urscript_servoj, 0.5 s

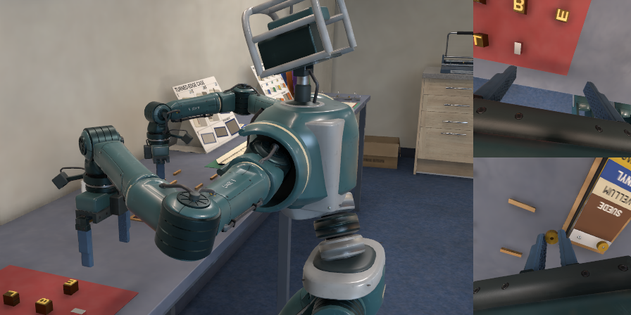R joints 97 35 -96 93 -84 88 -156, 487 -147 68, -1 0 -100, -56 83 0, 20. L joints 119 92 -104 126 -82 102 34, 311 388 115, 0 0 -100, -2 -100 0, 109. Torso joints 335. Base. Camera -267 1193 557, 35 -90 -26, -93 -36 0
servoj([1.6944, 0.6079, -1.6824, 1.6301, -1.4668, 1.5330, -2.7200]) # right
rq_move(209) # right
servoj([2.0700, 1.6065, -1.8175, 2.2029, -1.4378, 1.7817, 0.5894]) # left
rq_move(2) # left
set_torso([0.335])
set_base([0.000, 0.000, 0.0000])

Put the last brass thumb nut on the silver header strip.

servoj([1.6432, 0.3978, -1.6721, 1.4819, -1.4906, 1.5068, -2.8494]) # right
rq_move(231) # right
servoj([2.0707, 1.6067, -1.8170, 2.2036, -1.4366, 1.7820, 0.5902]) # left
